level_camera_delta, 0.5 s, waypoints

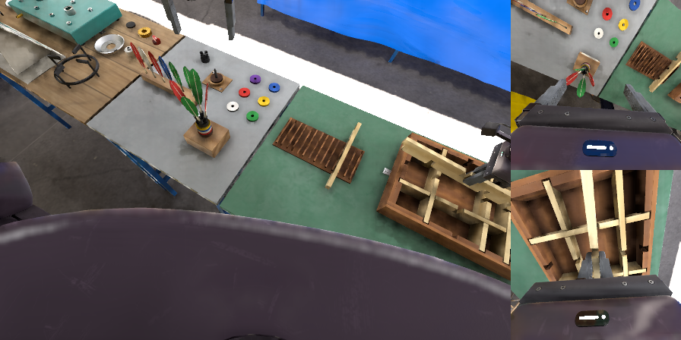R 587 549 231, -1 100 0, 62 0 79, 12. L -112 295 472, 0 100 0, 99 0 -17, 110. Base. Camera 660, 0 91 42, 100 0 0

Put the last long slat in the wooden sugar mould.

R550523481500486499488 L500500500 B500500500
